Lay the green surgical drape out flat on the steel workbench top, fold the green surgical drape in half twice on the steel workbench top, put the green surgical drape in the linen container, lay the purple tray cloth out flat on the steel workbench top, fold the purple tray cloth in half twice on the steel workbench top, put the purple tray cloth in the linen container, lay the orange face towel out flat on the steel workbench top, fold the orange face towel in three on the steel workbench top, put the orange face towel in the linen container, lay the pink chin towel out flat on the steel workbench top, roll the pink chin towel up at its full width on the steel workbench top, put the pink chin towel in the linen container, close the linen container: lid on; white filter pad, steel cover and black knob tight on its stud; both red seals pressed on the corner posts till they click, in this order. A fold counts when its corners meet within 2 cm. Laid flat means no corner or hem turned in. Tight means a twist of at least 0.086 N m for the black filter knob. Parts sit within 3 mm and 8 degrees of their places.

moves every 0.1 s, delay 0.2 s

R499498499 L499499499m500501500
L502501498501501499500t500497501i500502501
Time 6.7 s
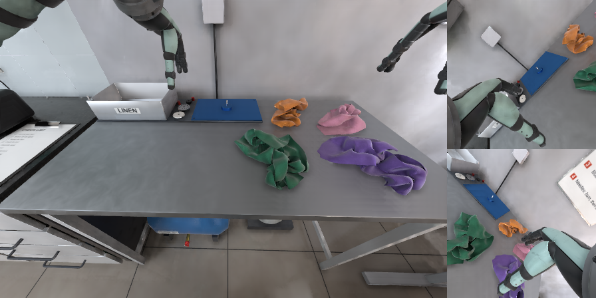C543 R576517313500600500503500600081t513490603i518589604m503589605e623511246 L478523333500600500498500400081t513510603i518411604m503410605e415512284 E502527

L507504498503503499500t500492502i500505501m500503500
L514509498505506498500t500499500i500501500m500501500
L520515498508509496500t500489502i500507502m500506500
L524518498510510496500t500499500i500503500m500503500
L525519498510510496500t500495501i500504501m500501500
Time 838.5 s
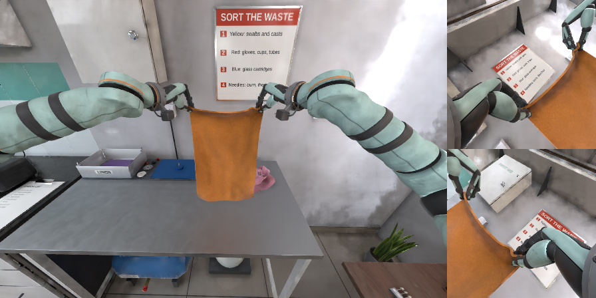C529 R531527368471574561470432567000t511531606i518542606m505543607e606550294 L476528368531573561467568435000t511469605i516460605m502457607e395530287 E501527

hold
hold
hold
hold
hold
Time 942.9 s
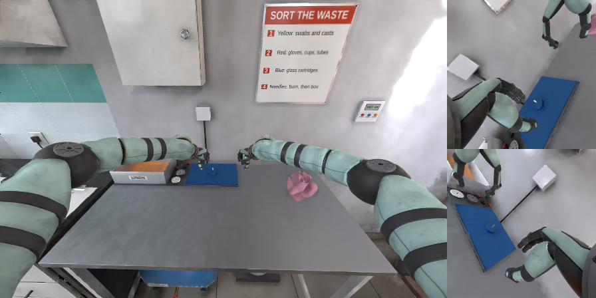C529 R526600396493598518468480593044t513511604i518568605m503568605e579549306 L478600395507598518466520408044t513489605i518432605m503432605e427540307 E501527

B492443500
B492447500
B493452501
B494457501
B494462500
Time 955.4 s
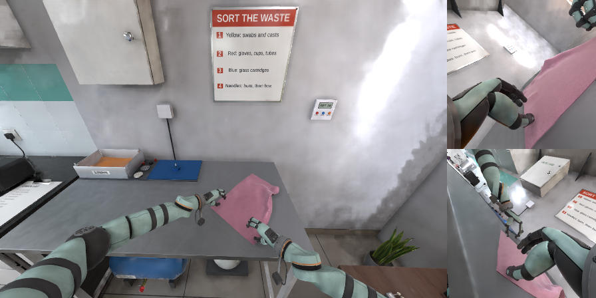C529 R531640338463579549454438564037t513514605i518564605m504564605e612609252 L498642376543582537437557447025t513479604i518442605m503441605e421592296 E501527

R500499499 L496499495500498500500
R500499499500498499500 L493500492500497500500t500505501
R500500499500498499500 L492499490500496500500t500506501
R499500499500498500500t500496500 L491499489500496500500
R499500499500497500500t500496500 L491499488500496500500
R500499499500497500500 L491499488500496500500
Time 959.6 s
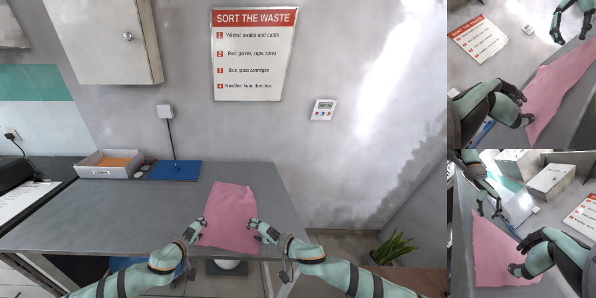C529 R531637336461581544447441561028t513520604i518560605m504561605e617602258 L480642338523583551466556425025t513479604i518442605m503441605e399611261 E501527

R497504500500505499500t500507499i500495499m500497500 Lt500503501
R498506499500502500500t500501500i500499500m500499500
R499505499500501500500t500504500i500497500m500499500 Lt500504501
R500503499t500496501i500502501
R500501499
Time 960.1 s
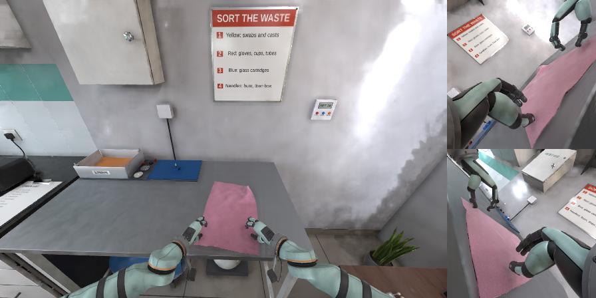C529 R530640338468582547455443569021t513524604i518556604m504559605e611609256 L480642338523583551466556425025t513479605i518442605m503441605e399611261 E501527

R500499499500501500500 Lt499504500
Ri500501500
Rt500497500
Lt500504500
hold
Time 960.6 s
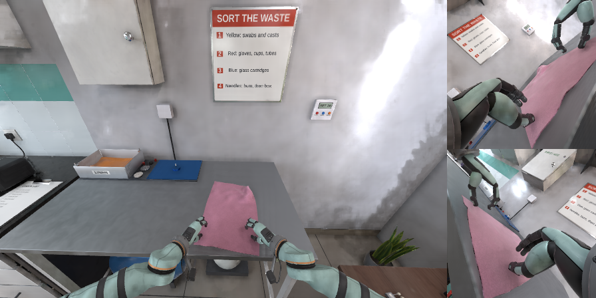C529 R530641338469582547455443569025t513521604i518558605m504559605e611610255 L480642338523583551466556425025t513480604i518442605m503441605e399611261 E501527

Rt499497500 Lt500504501
R500500500 Lt500504501
hold
hold
Rt499496501
Lt500505501
hold
hold
Lt500505500
Rt500495501 L500499500
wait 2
Rt499495501 L500500499
R500499498 L499500497
R499499496t499494501 L499499495500501500500
R499500492 L500499492t500504501
R500500490 L500500489500502499500
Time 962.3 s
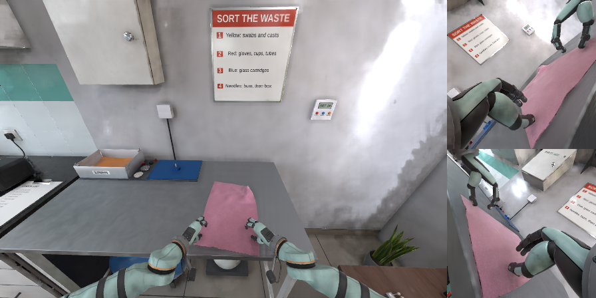C529 R530641338469582547455443569025t513521605i518558605m504559605e611610255 L480642338523583551466556425026t513480604i518442605m503441605e399611261 E501527

R500499489 L500500488
R500499489 L500499488500502500500
R500500489 L500499488500503500500
R499500489t501495500 L500500488500503500500
R499500489 L500500488500502500500
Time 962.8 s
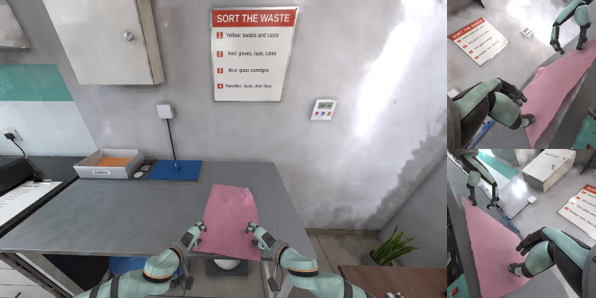C529 R530641333469582547456443569026t512520605i518558605m504559605e612611250 L480642332525583550464556426026t513480605i518442605m503441605e396611257 E501527

R499499489 L500500487500502500500
R500499489 L500499487500503500500
R500500489t501495501 L500500488
R500500492 L500500491500502500500
R499500494 L500499494
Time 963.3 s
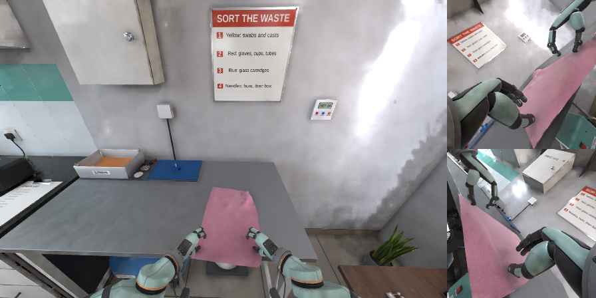C529 R529641328469582547456443569027t512519604i518558605m504559605e612612246 L480642327527583549460556427026t513480605i518442605m503441605e394610254 E501527

Rt501495501 L500499497
hold
R500499499
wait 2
R500496499501500500500t500495500i500501500 L500496499501501499500i500499500
R500492499502501501500t500494500i500502500m500502500 L499492499502502499500t500506500i500498500m500498500
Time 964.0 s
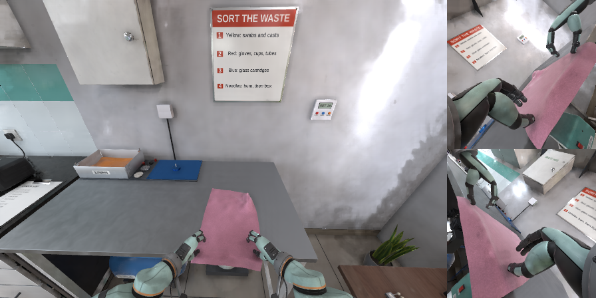C529 R529641326469582547455443569027t513519605i518558605m504559605e612612244 L480642324528583548459556428026t513480605i518442605m503441605e393610253 E501527

R500487498503503502500 L499487498503503498500
R500484495504504502500t499499499i500503500m500503500 L499484496504504498500t500501500i500497500m500497500
R502486486506503503500t500499499i500505500m500504500 L497486489507502496500t500501500i500495500m500496500
R504490477508501505500t500501500i500504500 L496489482509501494500i500496500
R504495471509500506500t500495500i500507500m500507500 L496492476509500494500t500504500i500494500m500494500e500510461
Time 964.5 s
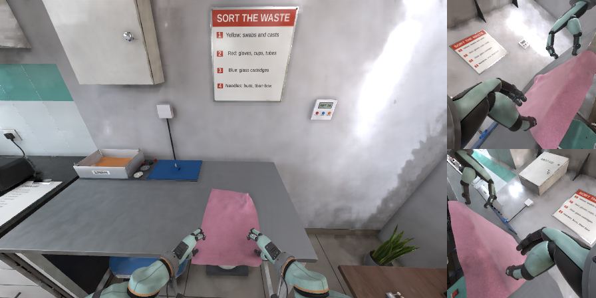C529 R530636325469580552459440569034t513514605i518560605m504561605e612614241 L480637323532580550457560432033t513485605i518440605m503439605e391608252 E501527

R503500469509500505500t500498500i500503500m500503500 L495498474509500495500t500501500i500498500m500498500
R501512473508500504500t500493500i500507500m500507500 L496510478507500495500t500505500i500495500m500495500
R499523480506500503500t500498500i500502500m500502500 L497519483506500496500t500502500i500498500m500499500
R499526490505500503500t500493500i500506500m500507500 L498523491505500497500t500506500i500494500m500494500e531520455
R500525498505500503500t500497500i500501500m500502500 L498524499504499497500t500501500i500499500m500499500e524514476
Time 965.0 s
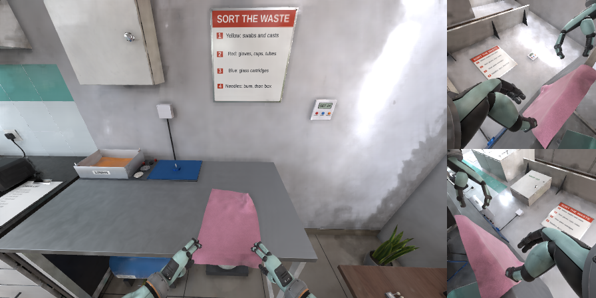C529 R531636312463568563466427559044t513511604i518568605m503567605e604619215 L478636313540568562464573442041t512487605i518434606m503433605e393614231 E501527

R499522502505500503500t500494500i500505500m500506500 L500522503504499497500t500506500i500495500m500494500e507505502
R499518505505500503500t500497500i500502500m500501500 L502516505505500497500t500502500i500499500m500499500e494498520
R498510509503501502500t500494500i500506500m500506500 L502509507504501498500t500506500i500495500m500495500e495498521
R498503512501501501500m500501500 L502503510t500502500i500498500m500498500
R499500514t500495500i500506500m500506500 L503500513t500504500i500496500m500496500
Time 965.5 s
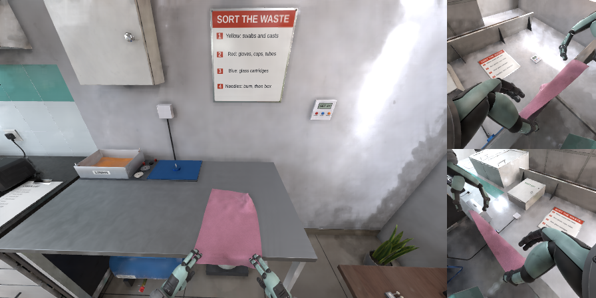C529 R531648310459559569470419551057t513504604i518574606m503574605e582626202 L478647312543560568469580449053t512493605i518428606m503428605e401619223 E501527

R499499516t500496500i500504500m500502500 L504498514
R498499515t500495500i500506500m500507500 L503499513
R498499512t500498500i500502500m500501500 L502499510m500501500
R499498506t500504500i500498500m500499500 L501498505t500497500i500504500m500504500
R501496500t500501500i500500499m500499500 L500496501t500496500i500505500m500505500
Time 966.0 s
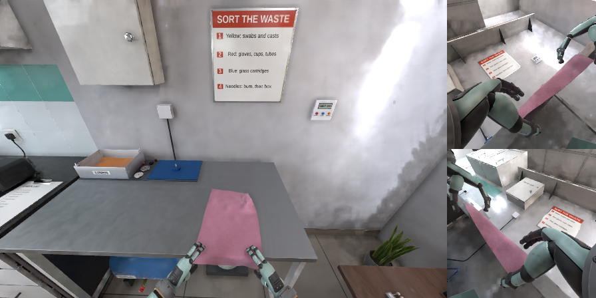C529 R529650318459558570471418550072t513497605i518582606m503581605e579629210 L479649319544558568469581451061t512497605i518424606m503424605e402621230 E501527

R502493496t500505500i500496500m500495500 L499494497t500491500i500510500m500505500
R502491494t500505500i500495500m500494500 L498492495t500490500i500505500m500506500
R502489493t500511500i500489500m500489500 L498490496t500491500i500508500m500510500
R502488493t500511500i500489500m500488500 L498490497t500491500m500506500
R502488494t500511500i500489500m500488500 L499490498t500496500i500505500m500505500
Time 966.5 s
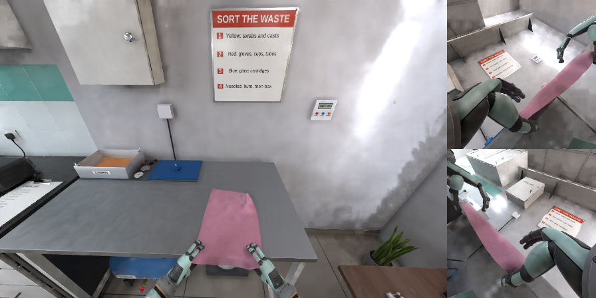C529 R530647318459558570471419550064t513501605i518578605m503576605e582628210 L479647319544559568469581451047t512490605i518432606m503430605e402621229 E501527

R502489495t500510500i500488500m500490500 L499490499t500496500i500506500m500505500
R502490495t500510500i500489500m500495500 L500491499t500496500i500506500m500505500
R502492496t500504500i500494500m500495500 L500493499t500499500i500502500m500501500
R501495498t500503500i500497500 L500495499t501493499i500505499m500502500
Ri500498500m500499500 L500497500t500498500i500501500
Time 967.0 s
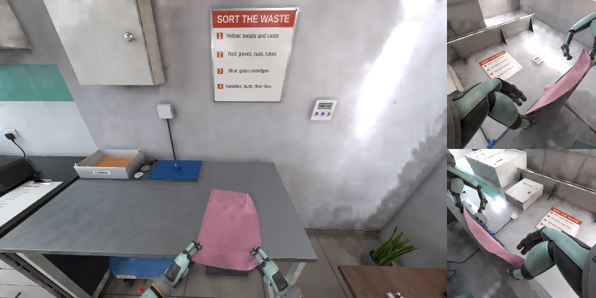C529 R531642315459558570471419551030t513518605i518560605m503561605e587626207 L478642318544559568469581451028t512481605i518441606m503440605e403621225 E501527

Ri500499500m500499500 Li500501500m500502500
Rt500502500 Lt500501500
Lm500501500
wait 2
L500499500
hold
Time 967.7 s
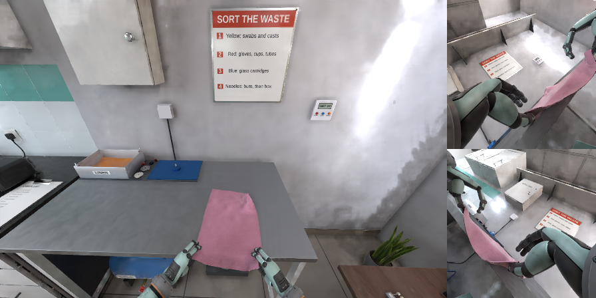C529 R531641314459558570471419550025t513520605i518558605m503558605e587626207 L478641318544558568469581451024t513479605i518443606m503442605e403621225 E501527

hold
R500499499t500501500i500499500 L499500499t500499500i500501500
R501501498t500506499i500496499m500498500 L499501498t500495499i500504499m500502500
R502502497t500503500i500497500 L499503497t500497500i500503500
R502503497t500505500i500495500m500495500 L499503497t500495500i500505500m500505500
R501503498t500504500i500496500m500495500 L499502498i500504500m500505500
R501502498t500505500i500495500m500495500 L499502498t500496500i500505500m500505500
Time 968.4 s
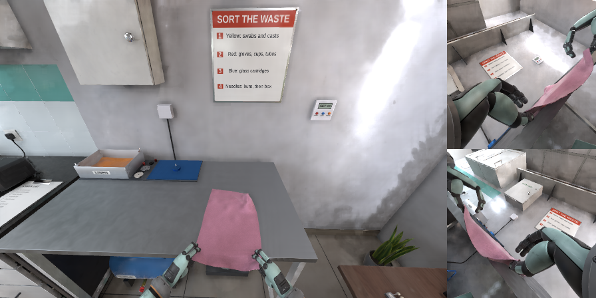C529 R532642314459558570471419550019t513524604i518555605m503556605e587626206 L477643317544558568469581451019t513476604i518446605m503444605e402620225 E501527

R501500499t500505500i500495500m500495500 Lt500495500i500505500m500505500
Rt500505500i500495500m500495500 Li500505500m500505500
Rt500505500i500495500m500495500 Lt500495500i500505500m500505500
Rt500505500i500495500m500495500 Lt500495500i500506500m500505500
Rt499505500i500495500m500495500 L500499500t500495500i500505500m500505500
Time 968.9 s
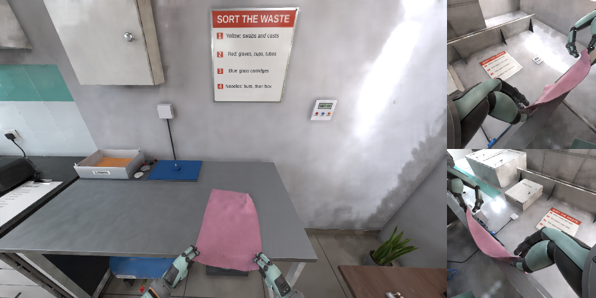C529 R532643313459558570471419550005t513530605i518548605m503548605e586626205 L477644317544558568469581451006t513470605i518453605m503452605e401620226 E501527

Rt499505500i500494499m500495500 Lt500495500i500506499m500505500
Rt500507499i500493498m500494499 Lt500493500i500507498m500506500
Rt500508499m500494499 Lt500493499m500507499
Rt501510497i499494498m500497498 Lt500489496i499508497m500505497
Rt502517494i498490496m501495497 Lt501479493i497513494m501509495
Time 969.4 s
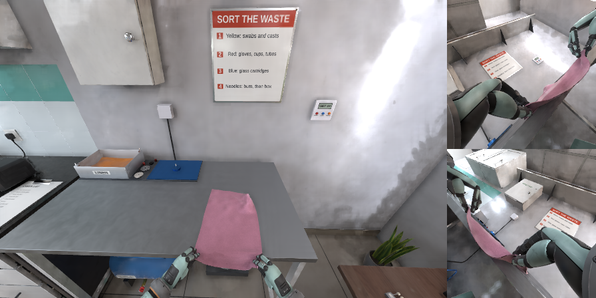C529 R532643313459558570471419550000t512533606i519543606m503543606e586626205 L477644317544558568469581451000t513469606i519457606m503456607e401620226 E501527

Rt503525490i497485493m501492495 Lt502473490i497516492m501511494
Rt503524491m501491496
hold
hold
hold
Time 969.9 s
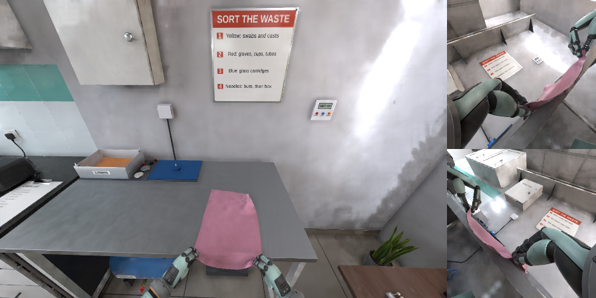C529 R532643313459558570471419550000t512537605i520541605m505542606e586626205 L477644317544558568469581451000t512467606i517456606m502457607e401620226 E501527

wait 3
Le496498506
Le492495511
R500497500 L500497501
R500494501 L500495501
R501490502t503522491 L500490501500499500500
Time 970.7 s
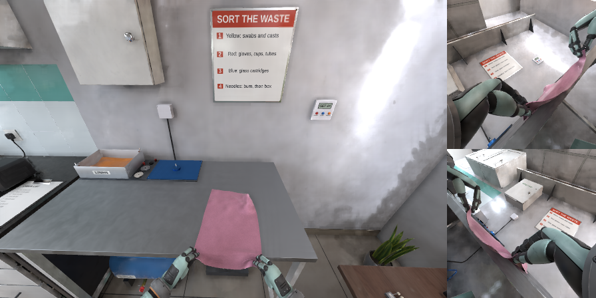C529 R532643313459558570471419550000t512537605i520541605m505542606e586626205 L477643317544558568469581451000t512467606i517456606m502457607e399619228 E501527

R501485504500501500500 L500484502
R500481505 L500482502500499500500e503502494
R501479506 L500479503e502501497
R501476508500501500500 L500476505501499500500e496498505
R500475509 L500474506e488492516
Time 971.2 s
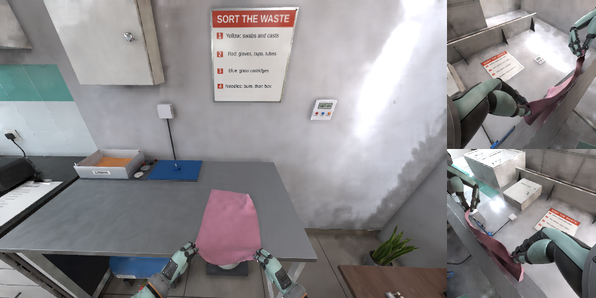C529 R532636315459558570472419551000t512537605i520541605m505542606e591625208 L477637318543559569469581450000t512467606i517456606m502457607e400619226 E501527

R500472512500501500500e526491528 L500472508500499500500
R500469514500501499500e528488535 L501469510499499500500
R501467515499501499500 L501467513499499500500
R501466516499501500500 L501466515499499501500
R501464517500501500500 L501465515499499501500
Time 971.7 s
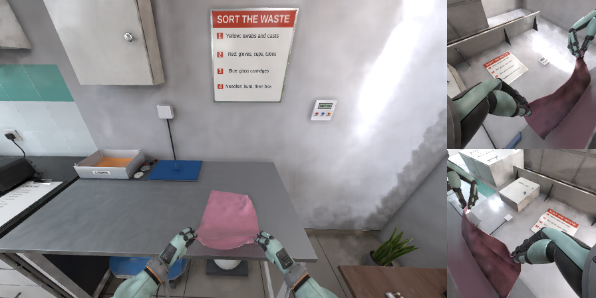C529 R532619322461559571472419552000t512537605i520541605m505542606e607619227 L477620323542559569470581449000t513467606i517456606m502457607e392612239 E501527

R500464518500501499500 L501464515499499500500
R500466517499501499500 L500465516499499500500
R500467517499501500500 L500467516e494478532
R500466517499501500500 L500467516500499501500
R501466517 L500466517499499501500
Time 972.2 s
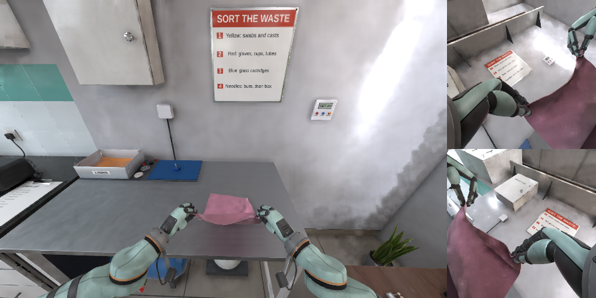C529 R532603331463561570472421554000t512537605i520541605m505542606e613612243 L477603331540561569470579447000t513467606i517456606m502457607e388604253 E501527

R501466517e506477532 L501466518
R500467518500501499500 L501467518
R500469519499501499500 L500468519499499500500
R501470519 L500469521
R501471520499500500500 L500471521500499501500
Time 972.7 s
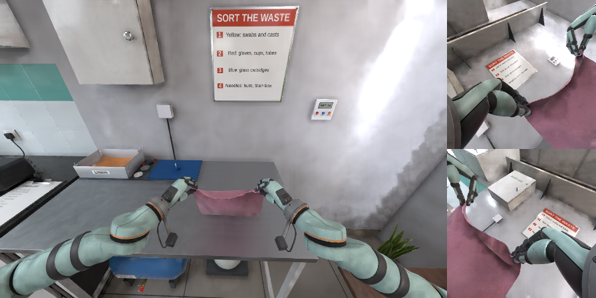C529 R532585342465562570472422555000t512537605i520541605m505542606e616601261 L477586342538562568470578446000t513467606i517456606m502457607e386591269 E501527

R501472522 L499473522500499501500e503473519
R500473524499501500500 L500474523499500500500e504473519
R500474525 L501474524499500500500
R500475527500501499500 L500475527499499501500
R500474528500501499500 L500474530
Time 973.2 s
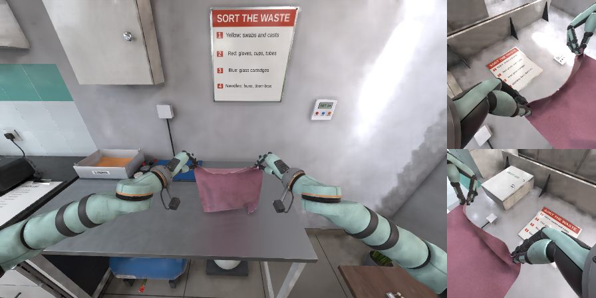C529 R533570355465564569472423558000t512537605i520541605m505542606e615588275 L477571355537564567470577444000t513467606i517456606m502457607e388577280 E501527

R500475529499501500500 L501476531500499500500
R501477531 L501478530500499500500
R501481531500501500500e489478517 L501481530500499500500
R501484531500502499500e488480516 L501485530499499501500
R501489529 L501489528
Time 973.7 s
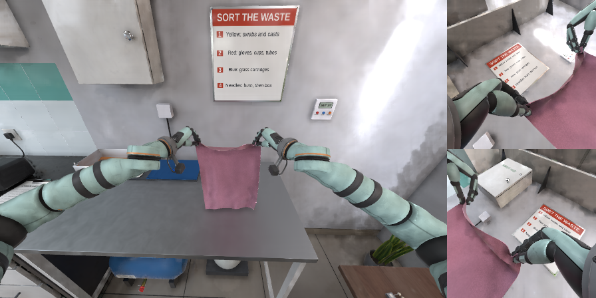C529 R533558372467565568473424559000t512537605i520541605m505542606e611575286 L477559372536565567470576442000t513467606i517456606m502457607e394566290 E501527

R501495527500501500500 L501494527500499500500
R501497526 L501496526
R501498525500501500500 L501497525501499500500
R501498524 L501499525
R500499523 L501499524500498500500
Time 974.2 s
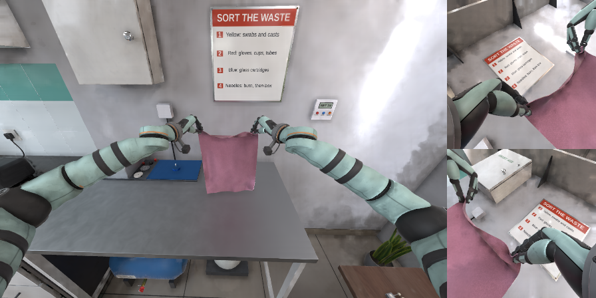C529 R533554388468566568473425560000t512537605i520541605m505542606e604568294 L478555388535566567471575441000t513467606i517456606m502457607e402560297 E501527

R500499523501501500500 L501499523
R500499523 L501499523
R500499522 L500500523
R501500522500501500500 L501500522
R500500521 L501500520500499501500
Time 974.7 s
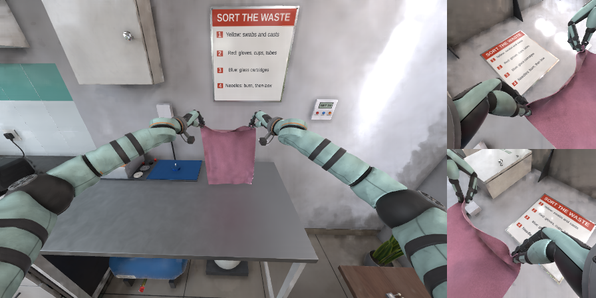C529 R533554402469566569474425560000t512537605i520541605m505542606e596563299 L478555402534566567472575440000t513467606i517456606m502457607e411556302 E501527

R500500520500501499500 L501500519
R500500516 L501500515501499500500
R501499510 L500499510
R500499504501501500500 L500499504500499500500
hold
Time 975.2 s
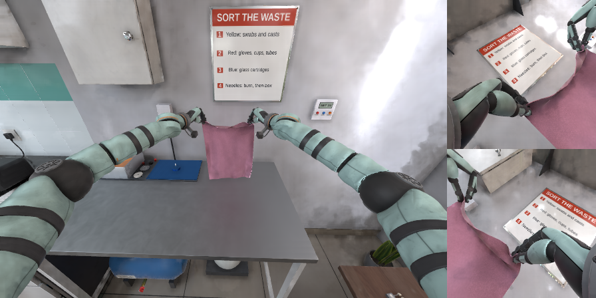C529 R533554414470566569474425561000t512537605i520541605m505542606e586554304 L478555414533566568472575441000t513467606i517456606m502457607e422549306 E501527

R500499498500501500500
hold
hold
hold
R500499497
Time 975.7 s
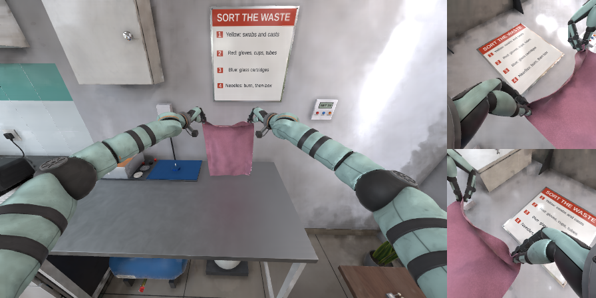C529 R534554415470566569475425561000t512537605i520541605m505542606e585555304 L478555415532566568472575440000t513467606i517456606m502457607e423549307 E501527

R500499495 L500498495
hold
hold
hold
hold
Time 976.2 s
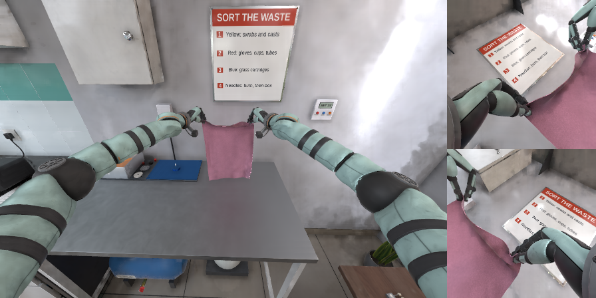C529 R534554414470566569475425561000t512537605i520541605m505542606e585555304 L478555414532566568472575440000t513467606i517456606m502458607e422549306 E501527

hold
hold
hold
Lm502510495
hold
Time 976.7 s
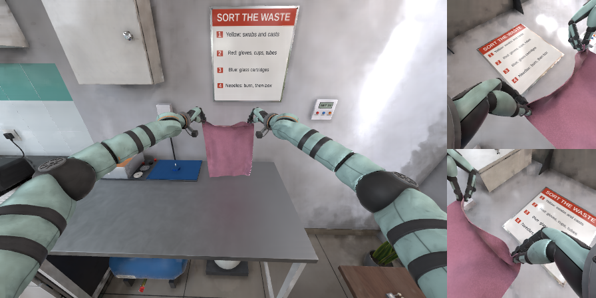C529 R534554414470566569475425561000t512537605i520541605m505542606e585555304 L478555414532566568472575440000t513467606i517456606m502458607e422549306 E501527

hold
hold
hold
hold
hold
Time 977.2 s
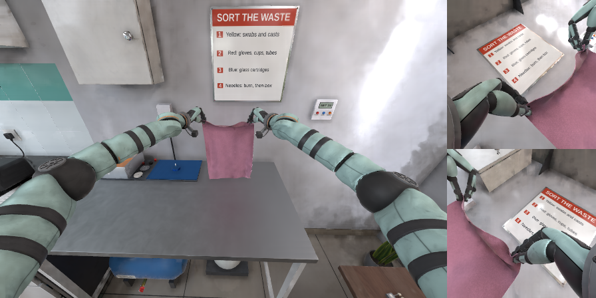C529 R534554414470566569475425561000t512537605i520541605m505542606e585555304 L478555414532566568472575440000t513467606i517456606m504457607e422549306 E501527

hold
hold
hold
hold
hold
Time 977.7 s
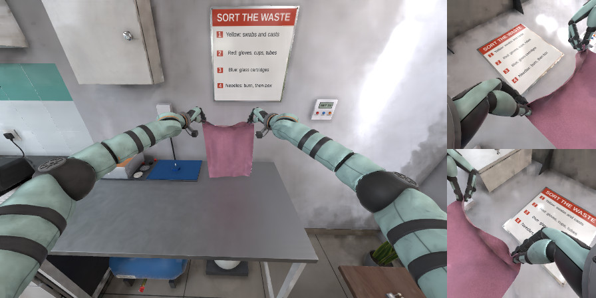C529 R534554414470566569475425561000t512537605i520541605m505542606e585555304 L478555414532566568472575440000t513467606i517456606m504457607e422549306 E501527

hold
hold
hold
hold
hold
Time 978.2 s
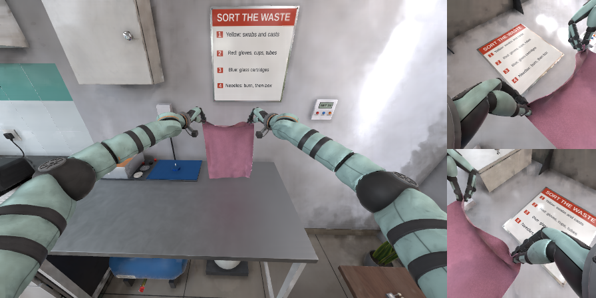C529 R534554414470566569475425561000t512537605i520541605m505542606e585555304 L478555414532566568472575440000t513467606i517456606m504457607e422549306 E501527

hold
hold
hold
hold
hold
hold
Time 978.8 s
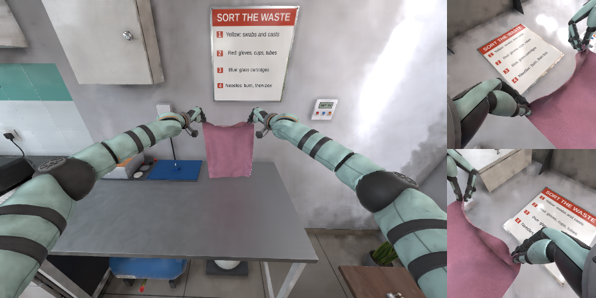C529 R534554414470566569475425561000t512537605i520541605m505542606e585555304 L478555414532566568472575440000t513467606i517456606m504457607e422549306 E501527

hold
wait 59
R499501496 L500501496
R500503495 L500504494
R500507492 L500508492
R500510488 L500510489
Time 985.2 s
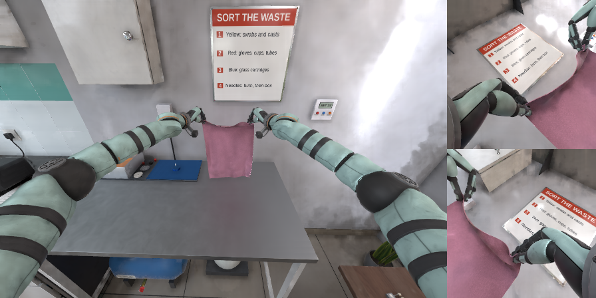C529 R533555414470566569475425561000t512537605i520541605m505542606e586556304 L478556414532566568472575440000t513467606i517457606m504457607e421551306 E501527

R500511486 L500511487
R500512485499499500500 L499511485500501500500
R500512484 L499512483499501501500e489510495
R500511482499499499500 L499513482499501501500e488510494
R500513481 L500513481499501500500
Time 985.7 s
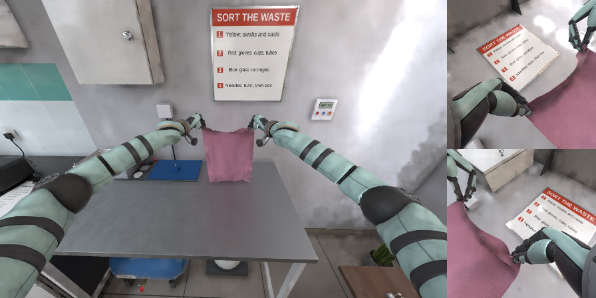C529 R534561408470566569475425561000t512537605i520541605m505542606e590564301 L478561408532566568472575440000t513467606i517456606m504457607e417559304 E501527

R500514481499499500500 L499514481499501500500
R500514481499498500500 L500515481
R500516480 L500516480499502500500
R500517480499499500500 L499516480499502501500m500511494
R499517480 L499517480
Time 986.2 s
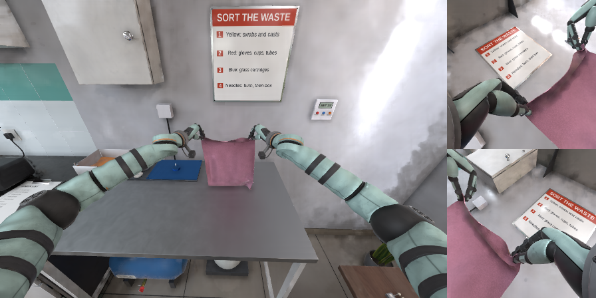C529 R534569399470567567473426562000t512537605i520541605m505542606e597573297 L478570399533567566471574439000t513467606i517456606m504457607e410567300 E501527

R499518479499499499500 L500518479499501500500
R499519479 L501519479499501500500
R500519479499499500500 L501519479
R500519479499498500500 L500520479499502501500
R500519479e508513487 L500520478
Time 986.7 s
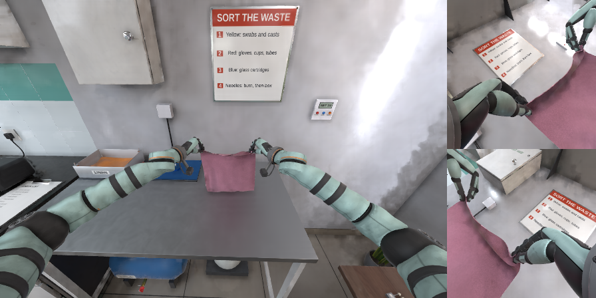C529 R534581387469569566471427562000t512537605i520541605m505542606e602586288 L478581387533569564469573439000t513467606i517456606m503457607e403579293 E501527

R499519478 L499519478499501500500
R499520478499499500500 L499519479499501500500
R499520478499498499500 L498520479
R499520478 L499521478499501501500
R500520478499499500500 L499520478
